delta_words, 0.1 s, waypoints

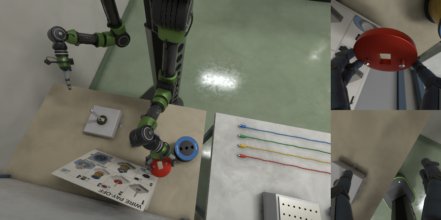R -579 770 539, -27 94 -21, -35 11 93, 126, tips 0 -75 146, 12 74 147, -12 74 147. L -32 806 53, -2 89 -45, 99 7 9, 99, tips 0 58 146, 12 -63 147, -12 -53 148. Base. Camera 1836, -1 92 39, 100 1 0

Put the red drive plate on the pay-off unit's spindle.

R right 0 tipaway 0t500500500i500500500m500500500 L left 26 up 18 away 19 cw 9 close 14t500471500i500529501m500515500 B500500500
